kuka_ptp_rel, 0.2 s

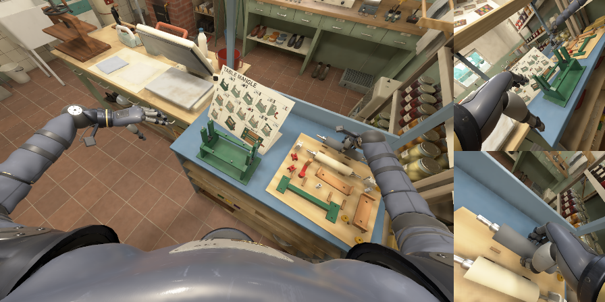R joints 21 42 -14 66 23 -52 35, 575 -533 82, 0 -1 -100, 84 -54 0, 35, tips 16 22 124, 21 72 125, 4 72 125, -12 72 122, -28 68 110. L joints 15 62 -20 91 122 -59 -74, 499 308 251, 18 -40 -90, -38 82 -44, 96, tips 15 12 123, 21 -106 124, 4 -106 125, -13 -107 122, -28 -104 102. Torso joints 911. Base. Camera 119 3 747, 52 3 -85, 6 -100 0

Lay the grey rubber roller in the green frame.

R: PTP_REL {A1 2.18, A2 4.33, A3 -8.88, A4 -0.04, A5 3.51, A6 2.18, A7 5.71}
R: GRIP(20.8)
L: PTP_REL {A1 -0.03, A2 -0.03, A3 0.00, A4 -0.04, A5 0.00, A6 0.00, A7 -0.06}
